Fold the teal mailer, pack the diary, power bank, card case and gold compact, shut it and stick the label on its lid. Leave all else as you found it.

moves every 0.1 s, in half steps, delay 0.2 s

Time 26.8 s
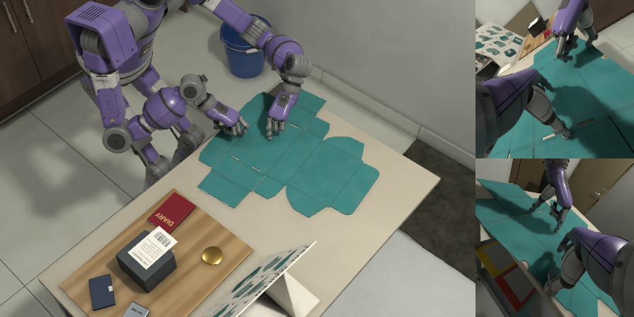C552 R484856559510599497593490466030t516516607i516578608m506544575r490540566e393847550 L521856564500600500551500586066t515510624i515402626m506457574r490460566e506826647

R500454500e500468544 L500454500e496452498
R500464500e497466542 L500464500e494454498
R500480502e497478540 L498480500e494470498
R498496502502500502500e498494530 L498498502500500502500
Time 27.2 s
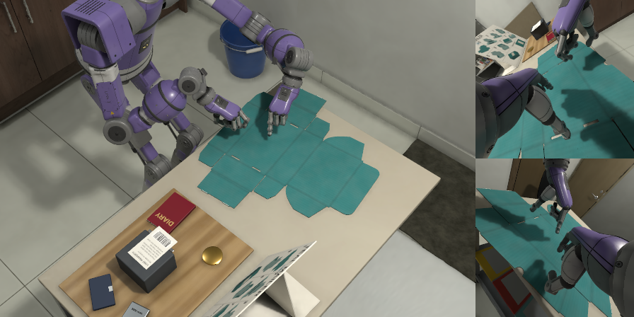C552 R485848559511599496593489466030t516516607i516578608m506544575r490540566e394843557 L522848564501600500550500586068t515510624i515398625m506457574r490460566e506818647

Re501504514
L500498500500500500500
hold
hold
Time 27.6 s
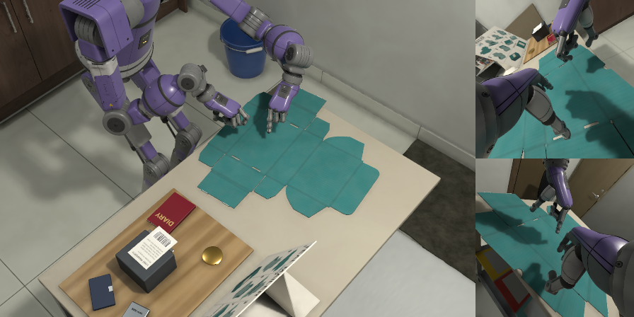C552 R484846559510600497593490466030t516516607i516578608m506544575r490540566e394840564 L522846564500600500551500586068t515510624i515398625m506457574r490460566e505815647

L511528483
L519554466500498500500
L516560471
R496502500 L507550485
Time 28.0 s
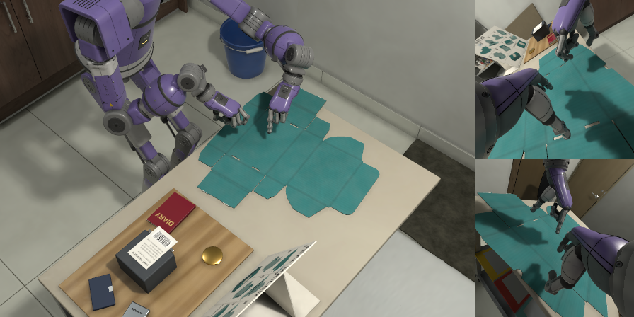C552 R484846559510599497593490466030t516516607i516578608m506544575r490540566e394840563 L523848563500600500551500586068t515510624i516398625m506457574r490460566e505815645

R480512506498498494500 L492528503
R465524511493496489500 L479510516
R461530515493496485500 L472510522i500499500
R465532519493498483500 L472510520
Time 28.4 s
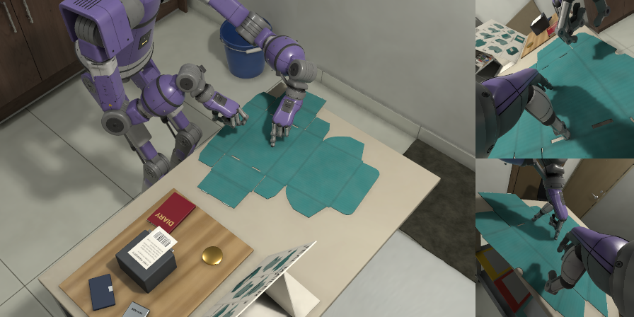C552 R483847559511599496593488466030t516516607i516578608m506544575r490540566e390841564 L524857559500600500550500587069t514511623i515397625m506457574r490460566e503816641

R472532520494498480500 L481510514t503498501
R475528518494498480500 L493512507i502502501
R485518511495500488500 L504522498t503489503i502511503m500500498r500500498
L509530493t503479505i502521505m500500497r500500497
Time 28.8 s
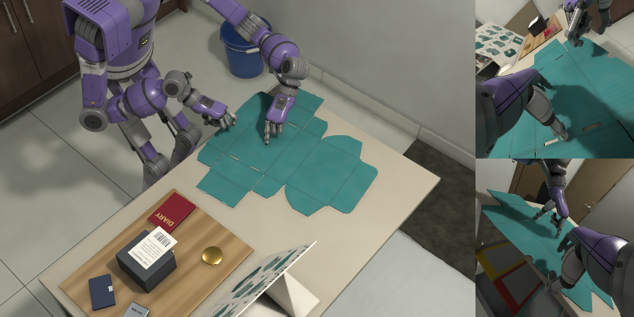C552 R475854563526596491591473470030t516516607i516578608m506544575r490540566e368839569 L519857562501600499550500587071t512512623i513395624m506457574r490460566e501818646

L508534497t502473505i501526505m500500497r500500497
Lt500479504i499519504m500500497r500500497
Lt499485504i499512503m500500497r500500497
L504534504504498500500t499490503i499507501m500500497r500500497
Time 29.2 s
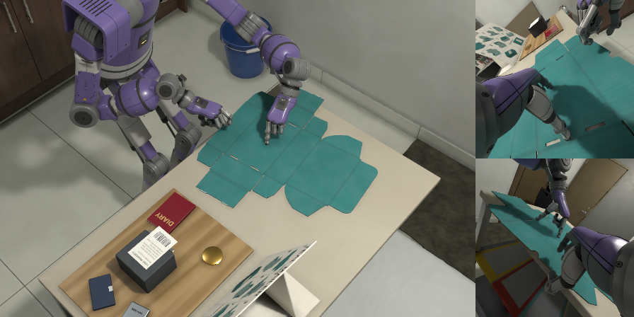C552 R473856565529595489590469470030t516516607i516578608m506544575r490540566e366838570 L520857561500600498550501586068t517511623i517399625m506457571r490460563e502818644

Lt498492503i498504501m500500497r500500497
Lt498493502i498502500m500500497r500499498
R506500498 Lt498493502i498501500m500499498
Lt498492502i498503501m500499500
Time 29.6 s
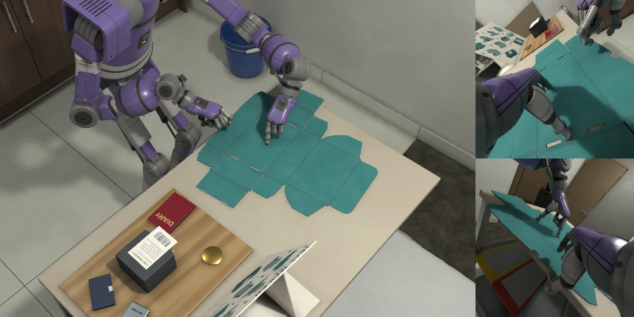C552 R473856565529595489590469470030t516516607i516578608m506544575r490540566e366838570 L520857561500600498550501586069t516512623i517400626m506456568r490460560e502818644

R506500498 Lt499491502
Lt498493502i498503501m500500501r500499501
Lt499492502
Lt498494502i498503501r500500501
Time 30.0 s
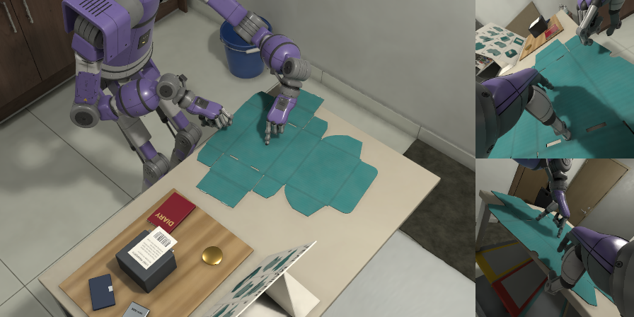C552 R474855564529595489590469470030t516516607i516578608m506544575r490540566e366838570 L520857561500600499550501586070t516512623i517398625m506456566r490459559e502818644

R510510505500500496500 Lm500501501r500501501
R526524518497498490500 Lt498492502i498504501
R534534521497498488500 Lt498494502i498503501
R535536515497500488500 Li498502500
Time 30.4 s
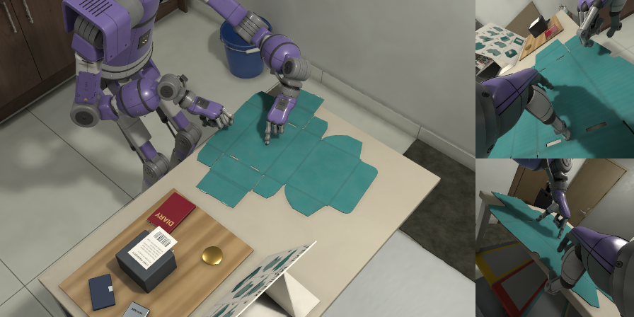C552 R476858566532594489589466471030t516516607i516578608m506544575r490540566e366839572 L520857561500600499550501586070t516512623i517398625m506457568r490459560e502818644

R530530504497500490500 Lm500500501r500500501
R527516492 Lt498495501i498501500m500500502
R523498486 Lt499496501r500500502
R515484489 Lt499493502i499502501
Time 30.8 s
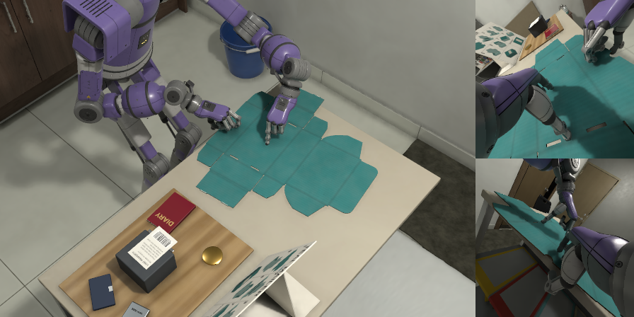C552 R483863568539591487587459472030t516516607i516578608m506544575r490540566e369840576 L520857561500600499550501587070t516512623i517399625m506457569r490459561e502818644

R509476491500500498500 Lt499494502i499501500
R509472489500500496500
R511470485t498503499 Lm500500501
R513470483498500498500t497504498
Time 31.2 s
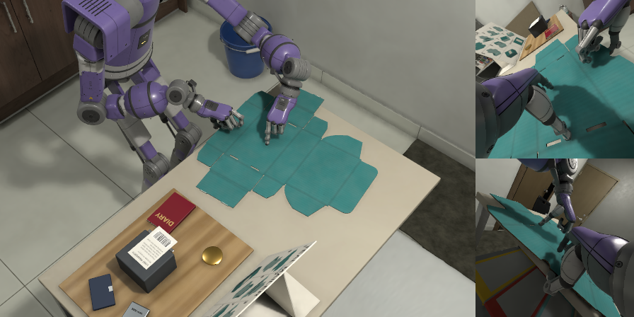C552 R484860567539591487587459472033t518514608i516578608m506544575r490540566e371840575 L520857561500600498550501587070t516512623i517397625m506457570r490459562e502818644

R516468479498500502500 Lt498496501i498502500
R516470481503500508500t496505497 Lt499497501r500500501
R518466476505500514500 Li500502501m500500501
R520464470505500518500t497503498
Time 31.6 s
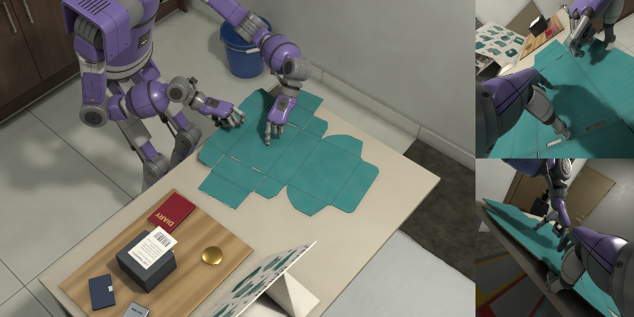C552 R486854564538592487587460472030t516516607i516578608m506544575r490540566e375841571 L521857560501600499550501587070t517511623i515396624m506457570r490459563e502818644

R525468464506500520500 Li501501501m500500501r500500501
R529474460508500521500e574494450 Lm500500501
R532480455508498523500e578488449 Lt499494502i501505502
R534488453508498523500t498501499e576482448 Lt499493502i501506502m500500498r500500498
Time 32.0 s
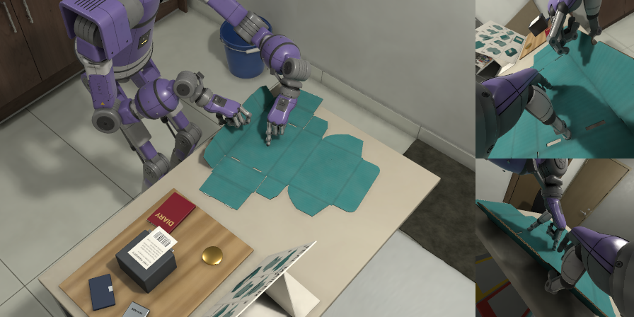C552 R490847558526596491591473470029t516517606i516578608m506544575r490540566e388841564 L521857560501600499549500587070t517511624i514396624m506457572r490459564e502818644

R536496455506500524500t498500499e569474440 Lm500500497r500500497
R538504453506500524500e565470440 Lt499495501i501504501
R538512455508500521500 Lt499496501
R537518461507500517500e548476470 Lt499496501i501502501
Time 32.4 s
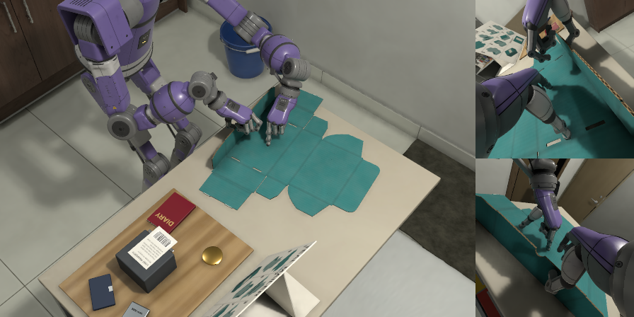C552 R496846549509600496595490469029t516517606i516578608m506544575r490540566e403836552 L521857560501600499549500587069t516511623i514397624m506457569r490459561e502818644

R536524469505500514500t498499500e535474467 Lt499495502i501502501r500500501
R532532473503500512500e526478470 Lm500500501
R526536478 Lt499496501i501502501
R523538482500500504500
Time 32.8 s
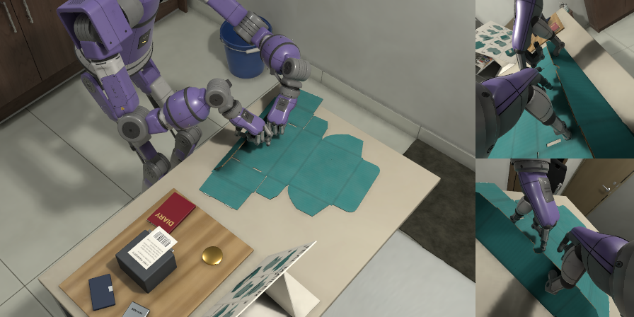C552 R502850544499600500595501469030t515516607i516578608m506544575r490540566e410832548 L521857560501600499549500587070t516511623i514397624m506457569r490459562e502817644

R517538485 Lt499497501m500500501r500500501
R511534487
R507532489t499504499 Lt500498501i502502501m500500501r500500501
Rt499505498 Lm500500501r500500501
